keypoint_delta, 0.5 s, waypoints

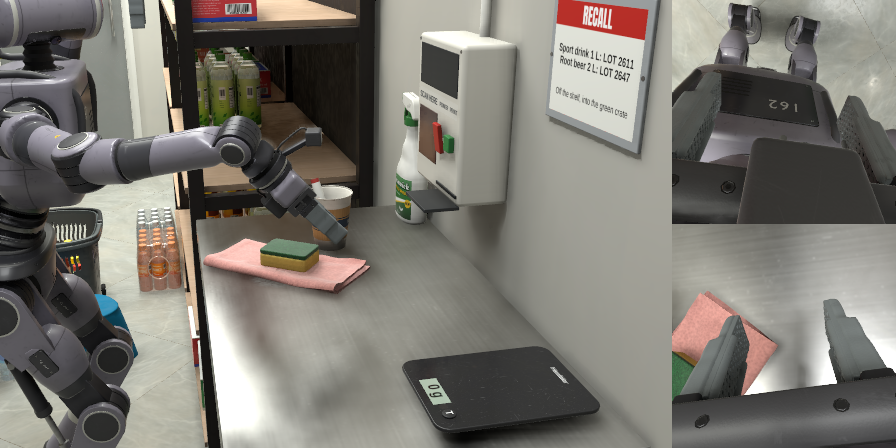R -12 426 1172, 67 72 18, 27 -1 -96, 60. L -432 147 1727, 0 100 0, 21 0 -98, 94. Camera 562, 0 34 94, 100 1 0

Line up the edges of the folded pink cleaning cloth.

done
